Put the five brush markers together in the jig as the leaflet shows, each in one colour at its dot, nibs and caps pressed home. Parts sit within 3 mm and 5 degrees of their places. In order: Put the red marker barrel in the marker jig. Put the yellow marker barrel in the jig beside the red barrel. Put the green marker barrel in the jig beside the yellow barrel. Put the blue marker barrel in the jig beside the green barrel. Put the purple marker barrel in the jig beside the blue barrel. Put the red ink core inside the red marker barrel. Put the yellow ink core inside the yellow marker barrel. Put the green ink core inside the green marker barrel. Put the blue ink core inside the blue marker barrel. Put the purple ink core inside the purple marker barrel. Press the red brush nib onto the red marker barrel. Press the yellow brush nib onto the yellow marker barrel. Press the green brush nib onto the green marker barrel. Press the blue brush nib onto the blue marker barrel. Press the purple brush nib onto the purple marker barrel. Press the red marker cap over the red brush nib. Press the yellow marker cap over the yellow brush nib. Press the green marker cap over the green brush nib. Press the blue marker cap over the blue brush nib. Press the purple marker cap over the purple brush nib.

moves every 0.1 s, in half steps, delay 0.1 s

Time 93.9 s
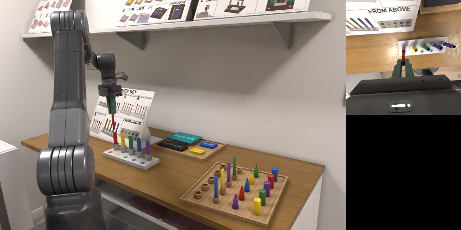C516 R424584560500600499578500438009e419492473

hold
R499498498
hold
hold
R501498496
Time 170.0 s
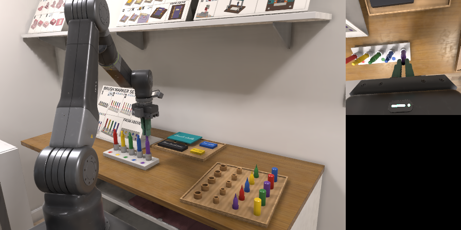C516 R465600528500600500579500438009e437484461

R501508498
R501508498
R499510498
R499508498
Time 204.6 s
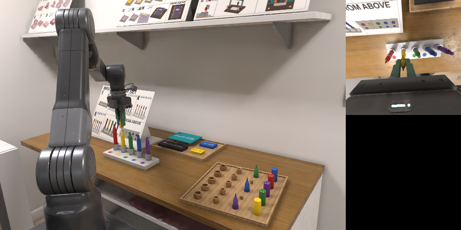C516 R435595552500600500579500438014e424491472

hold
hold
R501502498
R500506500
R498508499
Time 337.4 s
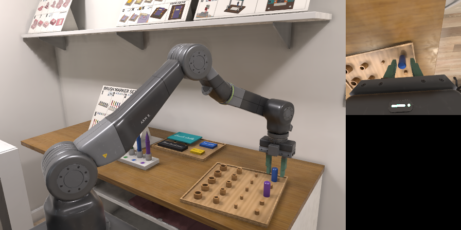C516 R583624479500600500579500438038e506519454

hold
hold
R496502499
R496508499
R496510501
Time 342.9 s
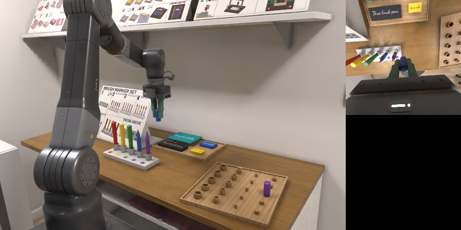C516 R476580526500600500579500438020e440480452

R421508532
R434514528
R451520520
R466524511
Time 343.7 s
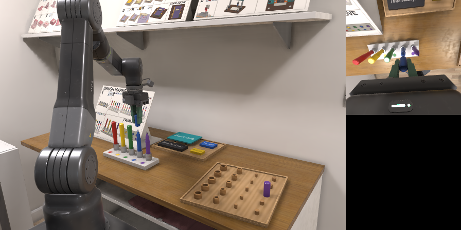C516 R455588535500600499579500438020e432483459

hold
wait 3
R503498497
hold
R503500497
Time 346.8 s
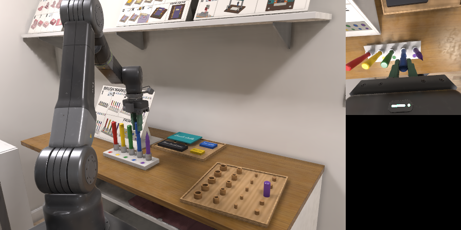C516 R455596535500600500579500438020e432485463

R501508498
R501506498
R499506498
R499506498
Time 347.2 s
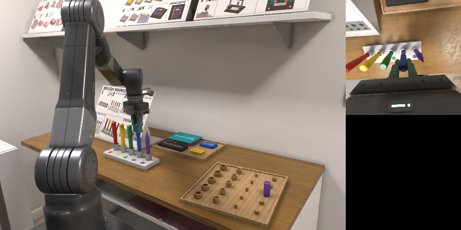C516 R455598536500600500579500438020e432485464

R499504498
R501502496
R501502496
R501502498
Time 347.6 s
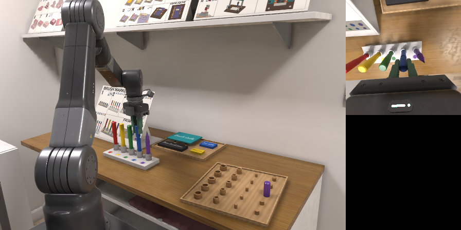C516 R455600535500600499579500438020e432486465

R501502498
R501502498
hold
R499502496
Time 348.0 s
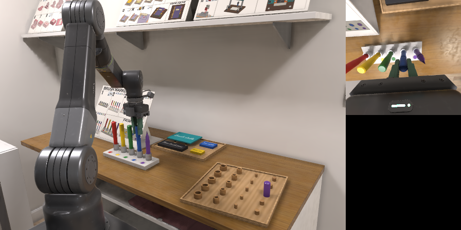C516 R455600536500600499579500438020e432486465

hold
R499502498
hold
R501502498
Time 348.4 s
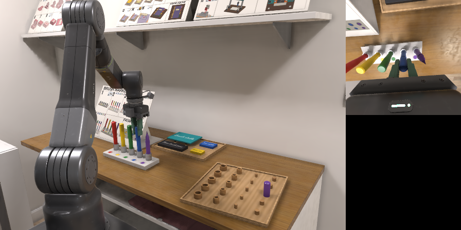C516 R454601535500600500579500438020e432486466

R501502498
hold
R499502496
hold
R499504496
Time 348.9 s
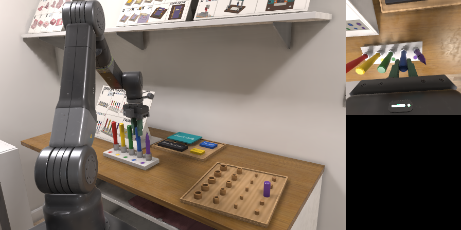C516 R455602535500600500579500438020e432486466

R501506498
hold
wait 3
R501508498
hold
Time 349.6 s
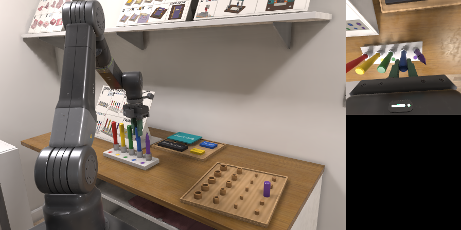C516 R455602536500600500579500438020e432487466

R501510496
R501510496
R501510498
R501512498
R501512498
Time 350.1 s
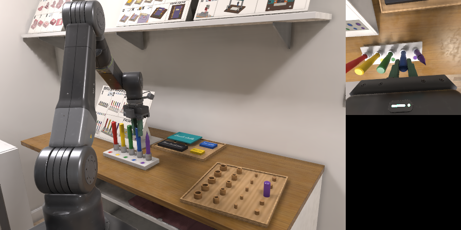C516 R455602535500600500579500438020e432487466

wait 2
R501508498
R501502498
R501498498
R499494498
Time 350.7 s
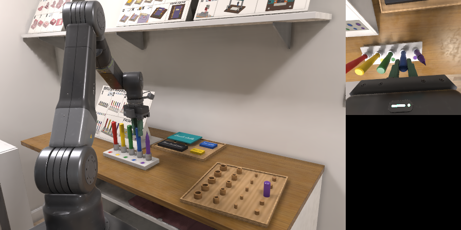C516 R455602536500600499579500438020e433487466

R499490498
R499490496
R501492496
hold
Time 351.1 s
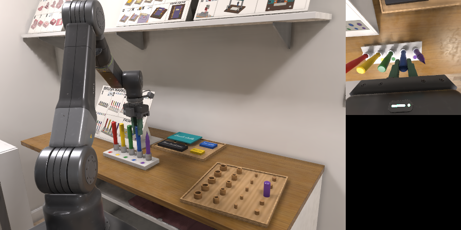C516 R455601535500600500579500438020e432486465

hold
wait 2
R499500498
R499504498
R501504498
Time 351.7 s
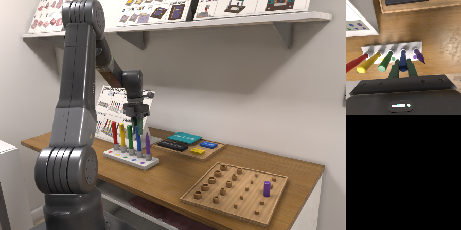C516 R455601535500600500579500438020e432486465

R501504498
R501504498
R499504498
R499502498
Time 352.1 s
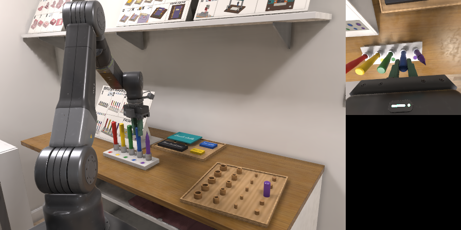C516 R455602536500600499579500438020e432487466

R501502498
R501498498
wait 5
R501498498500500500514
R501498498500500500513
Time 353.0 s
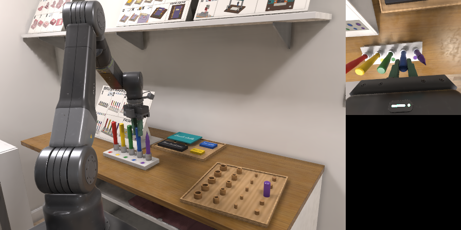C516 R455602536500600499579499438020e432487466

hold
hold
hold
hold
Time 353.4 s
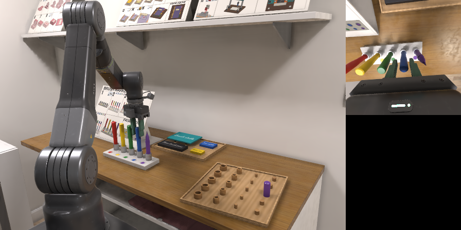C516 R455602536500600499579499438033e432487466

hold
hold
R499488496
R499474496
R501458498
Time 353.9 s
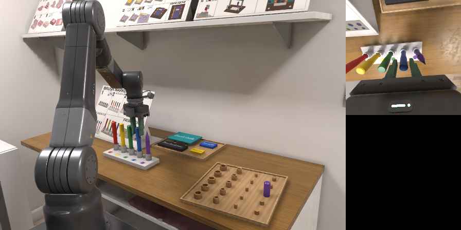C516 R455600536500600499579499438033e432486466

R501448498
R502452494
R507460489
R519470484
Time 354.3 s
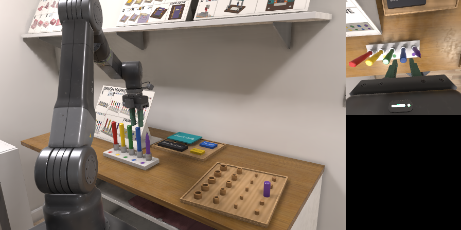C516 R455590535500600499579499438033e432483461

R529476477
R545482465
R558488456
R570494449
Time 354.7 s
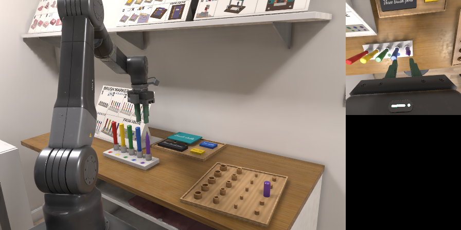C516 R463586529500600499579500438033e434481456

R580498443
R587504439
R590508435500500500505
R590512435
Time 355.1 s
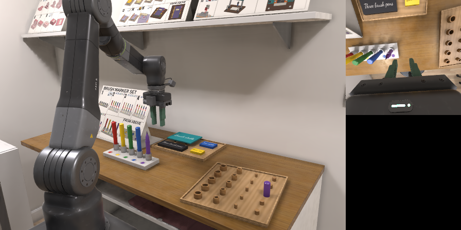C516 R481586517500600499579500438033e440479450

R588514435
R588514435
R588512435
R588510435
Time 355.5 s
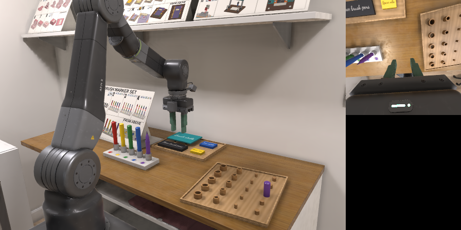C516 R501589503499600500579501438038e448479447

R589506433
R589506433
R589508433
R589512433
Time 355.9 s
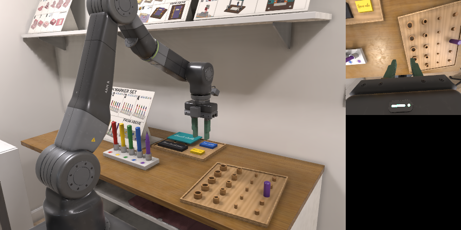C516 R521591489499600500579501438038e458480444

R589512433
R588512435
R588512437
R588516437
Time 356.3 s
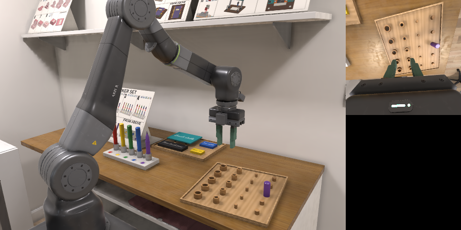C516 R541594474499600500579501438038e469484442

R585522438
R578528442
R566536447
R551542458
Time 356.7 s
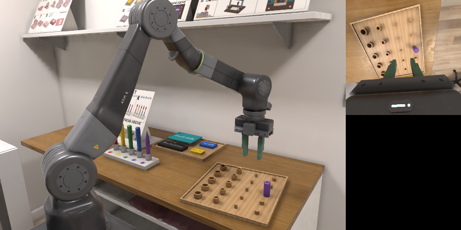C516 R560600461499600500579501438038e483490440

R540546467
R527552478
R514558487
R504558493
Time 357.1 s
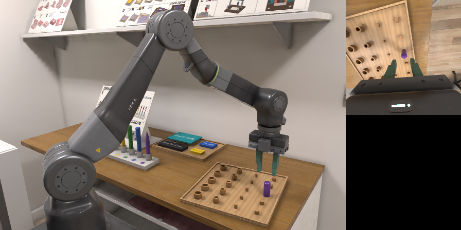C516 R568612455499600500579500438038e493498439

R499552496
R498540499
R498530501
R498514501
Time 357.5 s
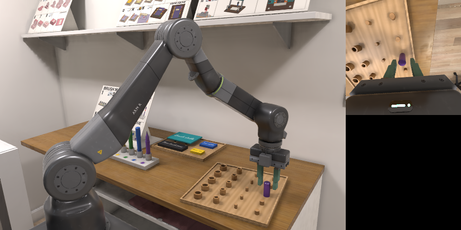C516 R568622454499600499579500438038e499503441

hold
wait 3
R496498501
R493498502
hold
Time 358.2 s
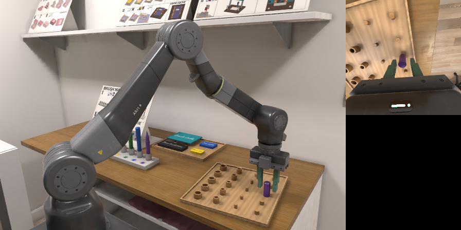C516 R568624455500600500579500438038e500504442

hold
hold
R499504502
R501510504
R499512504
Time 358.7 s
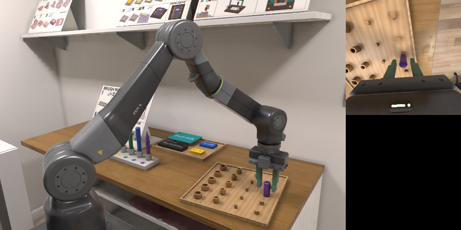C516 R568624455500600500579500438038e500504442

R498510501
R498508499
R498506499
hold
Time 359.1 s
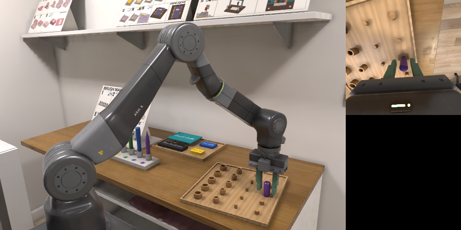C516 R568627456500600499579500438038e501506443

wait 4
R498498499500500500462
hold
hold
hold
